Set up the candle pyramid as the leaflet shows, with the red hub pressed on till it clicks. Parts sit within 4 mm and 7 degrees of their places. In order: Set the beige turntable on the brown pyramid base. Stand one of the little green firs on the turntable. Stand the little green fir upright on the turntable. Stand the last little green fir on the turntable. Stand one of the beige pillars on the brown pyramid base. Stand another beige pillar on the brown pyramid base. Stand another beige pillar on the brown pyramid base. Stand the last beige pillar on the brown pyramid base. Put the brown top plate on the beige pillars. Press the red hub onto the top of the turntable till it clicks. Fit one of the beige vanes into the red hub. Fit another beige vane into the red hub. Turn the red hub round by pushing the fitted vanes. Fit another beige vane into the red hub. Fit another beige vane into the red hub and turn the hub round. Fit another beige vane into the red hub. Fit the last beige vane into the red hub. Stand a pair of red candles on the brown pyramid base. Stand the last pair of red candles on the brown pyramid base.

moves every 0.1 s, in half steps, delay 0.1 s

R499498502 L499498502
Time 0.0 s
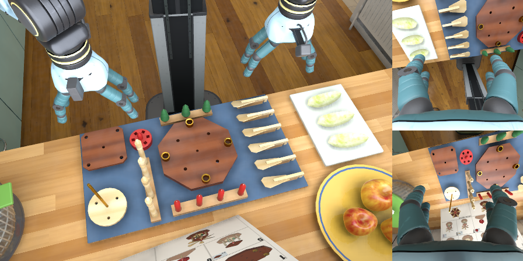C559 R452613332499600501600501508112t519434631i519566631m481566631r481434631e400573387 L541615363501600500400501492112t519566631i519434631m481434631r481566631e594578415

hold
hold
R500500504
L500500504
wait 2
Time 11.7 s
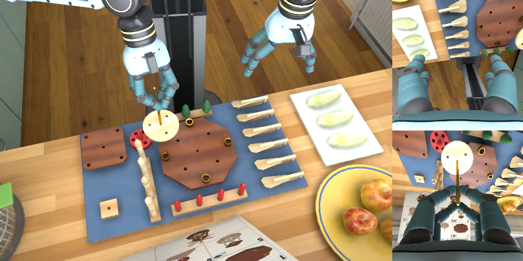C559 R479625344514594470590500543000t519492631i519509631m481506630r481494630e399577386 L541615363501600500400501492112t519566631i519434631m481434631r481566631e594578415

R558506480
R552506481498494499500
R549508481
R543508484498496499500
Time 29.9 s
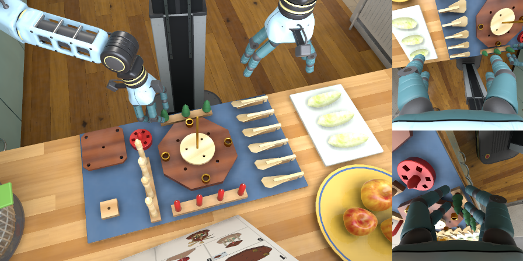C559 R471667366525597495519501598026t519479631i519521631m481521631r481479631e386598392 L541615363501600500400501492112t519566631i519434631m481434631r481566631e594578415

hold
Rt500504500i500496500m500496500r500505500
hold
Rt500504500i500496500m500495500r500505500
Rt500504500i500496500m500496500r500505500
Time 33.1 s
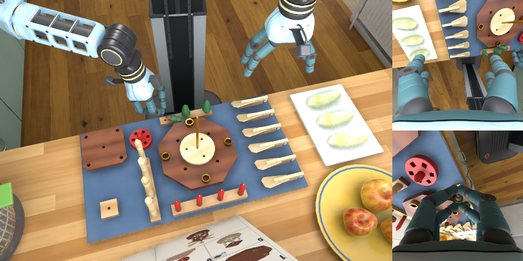C559 R471662366525597495519501598000t518495630i519507631m481508629r481493628e385596393 L541615363501600500400501492112t519566631i519434631m481434631r481566631e594578415

R508458491e510480492
R513462482
R518466476
R521476466
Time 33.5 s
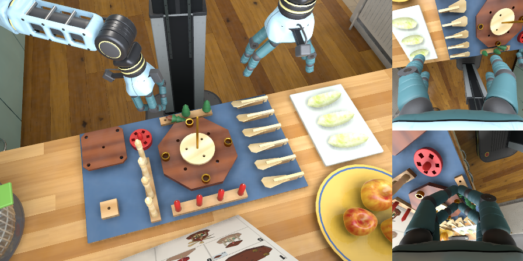C559 R472655363525597495519501598000t518495630i519507631m481508629r481493628e386593391 L540615363501600500400501492112t519566631i519434631m481434631r481566631e594577415

R524484461
R527490453
R529494450
R530498448
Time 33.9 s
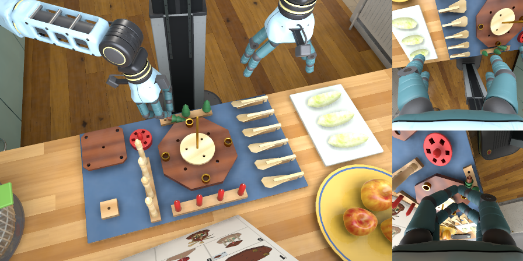C559 R477652356524597495519500598000t518495630i519507631m481508629r481493628e392592388 L541615363501600500400501492112t519566631i519434631m481434631r481566631e594577415

R533500447
R532500449
R528500452
R524502458
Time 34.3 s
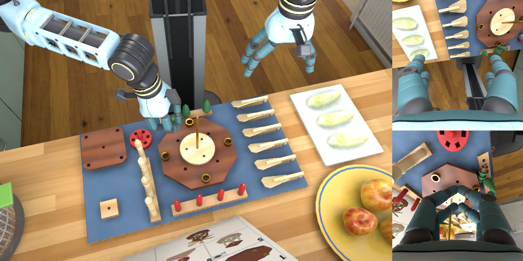C559 R483652346524597496518500598000t518495630i519507631m481508629r481493628e400593384 L541615363501600500400501492112t519566631i519434631m481434631r481566631e594577415

R519506467
R512508477
R507510485
R503512492
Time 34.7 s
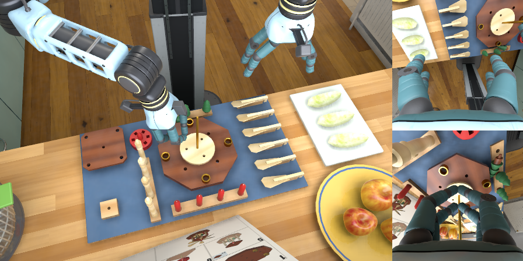C559 R486653340524597495519500598000t518495630i519507631m481508629r481493628e407594382 L541615363501600500400501492112t519566631i519434631m481434631r481566631e594577415

R501514498
R499512502
R498510503
R498506503
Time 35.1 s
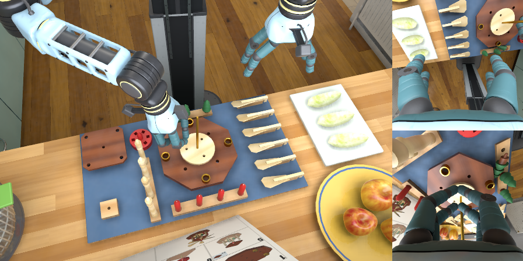C559 R486656339524597495519501598000t518495630i519507631m481508629r481493628e408595382 L541615363501600500400501492112t519566631i519434631m481434631r481566631e594577415

R499504502
R499502502
hold
hold
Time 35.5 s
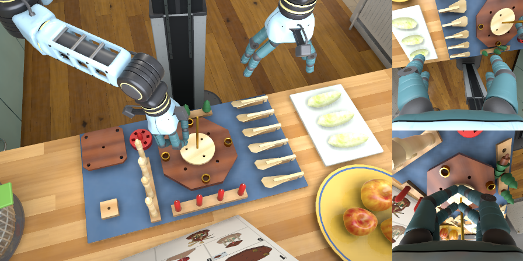C559 R486656339524597495519501598000t518495630i519507631m481508629r481493628e408595382 L541615363501600500400501492112t519566631i519434631m481434631r481566631e594577415

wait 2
R497496505m500499500r500501500
R495494508
R492490516t500502499i500496498m500500501r500500501
R490486524t500495500i500503500m500504502r500495502
R489480533500502500500t500491500i500508500m500507502r500492502
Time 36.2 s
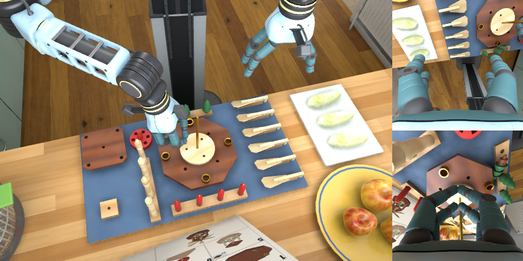C559 R486656340525597495519501598000t518495630i519507631m481508629r481493629e407595382 L541615363501600500400501492112t519566631i519434631m481434631r481566631e594577415

R487478539500508500500
R493478545502514501500t500490501i500510501m500508501r500491501
R498480548502520501500
R506482554502528501500t500493500i500507500m500507500r500493500
